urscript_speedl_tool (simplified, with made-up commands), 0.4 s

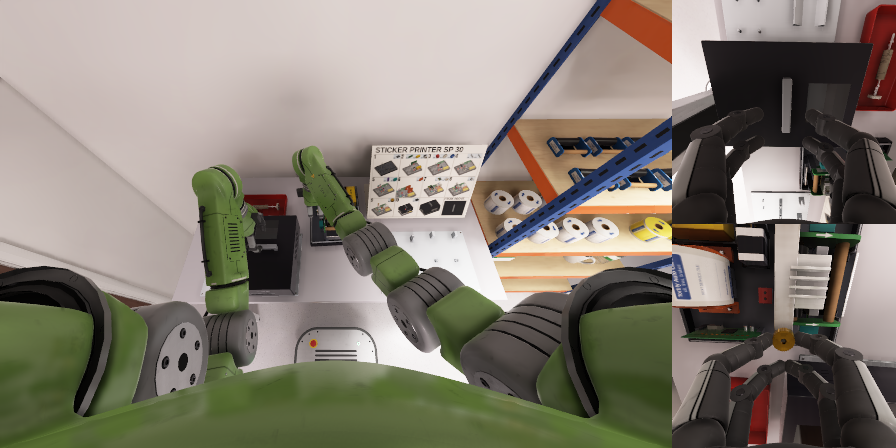R -76 715 467, 0 100 0, 12 0 -99, 20, tips 18 -18 146, 18 18 146, -18 7 146, -18 -5 146. L -251 625 309, 0 100 0, 0 0 100, 46, tips 18 31 147, 18 -31 147, -18 -31 146, -18 31 147. Base. Head 0 60. Camera 827, 0 87 50, 100 0 0

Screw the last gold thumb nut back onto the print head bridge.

right: speedl(in_tool([0.003, -0.012, -0.001, -0.01, -0.01, 0.70]), a=5)
right: rq_move(245)
right: set_thumb([0.000, 0.000, 0.000])
right: set_index([0.000, 0.000, 0.000])
right: set_middle([0.000, 0.000, 0.000])
right: set_ring([0.000, 0.000, 0.000])
left: speedl(in_tool([0.000, 0.000, 0.000, 0.00, 0.00, 0.00]), a=5)
left: rq_move(161)
left: set_thumb([0.000, 0.000, 0.000])
left: set_index([0.000, 0.000, 0.000])
left: set_middle([0.000, 0.000, 0.000])
left: set_ring([0.000, 0.000, 0.000])
set_base([0.000, 0.000, 0.000])
set_head([0.00, 0.00])
